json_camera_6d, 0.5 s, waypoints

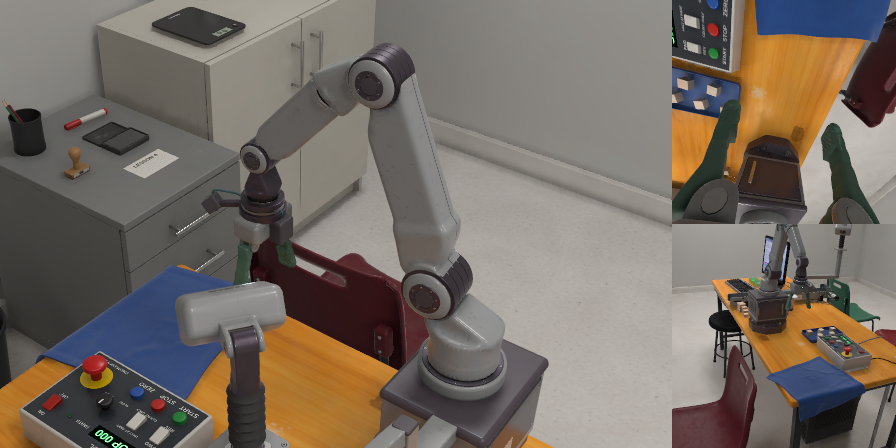R -110 80 1468, -3 82 57, 58 -45 68, 100. Camera 1892, 3 -82 -57
{"arm": {"position": [-0.110, 0.080, 1.468], "rotation": [-0.816, -0.347, 0.462, 0.577, -0.451, 0.681], "gripper": 0.100}}

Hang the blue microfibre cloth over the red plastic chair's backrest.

{"arm": {"position": [-0.135, 0.100, 1.490], "rotation": [-0.881, -0.289, 0.376, 0.473, -0.491, 0.732], "gripper": 0.090}}
